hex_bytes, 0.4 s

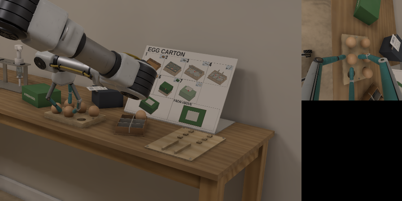R -290 493 1607, 1 87 49, 89 -23 39, 47, tips 0 -29 200, 26 15 200, -26 15 199. Base. Camera 553, 1 27 96, 100 -5 0

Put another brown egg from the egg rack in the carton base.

7FF7F985E800800800BB5800800800800800800800800800800800800
